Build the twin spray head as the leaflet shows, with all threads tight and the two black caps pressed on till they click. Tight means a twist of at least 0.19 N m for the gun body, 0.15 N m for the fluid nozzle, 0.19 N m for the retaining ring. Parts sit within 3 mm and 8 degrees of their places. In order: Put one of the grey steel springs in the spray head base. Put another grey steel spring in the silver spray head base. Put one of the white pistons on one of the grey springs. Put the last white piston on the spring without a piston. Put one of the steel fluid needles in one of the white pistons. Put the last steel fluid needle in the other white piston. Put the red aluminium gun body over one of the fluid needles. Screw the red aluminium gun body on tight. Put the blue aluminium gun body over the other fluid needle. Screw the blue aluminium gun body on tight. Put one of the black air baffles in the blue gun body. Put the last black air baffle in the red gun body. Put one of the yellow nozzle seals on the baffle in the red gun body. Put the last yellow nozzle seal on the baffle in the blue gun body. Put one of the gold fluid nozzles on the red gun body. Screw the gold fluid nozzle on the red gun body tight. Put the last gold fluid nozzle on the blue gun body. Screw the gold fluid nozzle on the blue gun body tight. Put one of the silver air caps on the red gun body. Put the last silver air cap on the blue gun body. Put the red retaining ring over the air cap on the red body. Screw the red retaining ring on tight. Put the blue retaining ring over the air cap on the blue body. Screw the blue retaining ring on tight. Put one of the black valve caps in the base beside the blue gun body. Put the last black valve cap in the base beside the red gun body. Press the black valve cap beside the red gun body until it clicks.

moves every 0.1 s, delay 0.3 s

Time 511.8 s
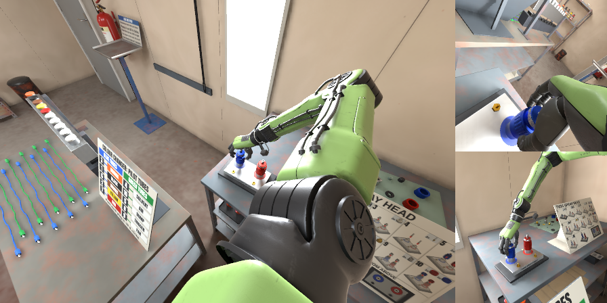C550 R516663378503600508405500530049t515515624i524579626m506579625r490540566e571558337 E448550

Rt500499500i500494500m500495500
Rt500502500i499498500m500499500
Rt501509499i499496499m500497499r500500498
Rt501516497i499494498m500495498r500500497
Rt501516497i499493498m500494498r500500497
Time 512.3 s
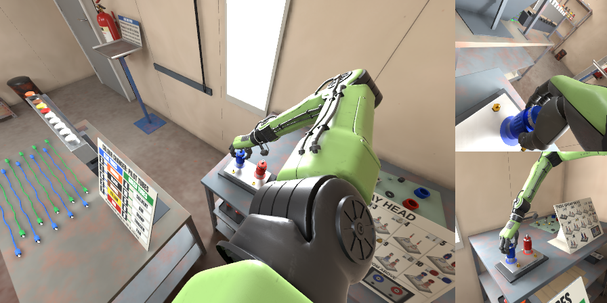C550 R516663378503600508405500530040t515518624i524572626m506573626r490540566e571558337 E448550

Rt501516497i499491498m500492497r500500497
R499500500499503500500r500500497
R499500501496510501500m500492498r500500497
R500501501495515502500r500501497
R500502501495516502500
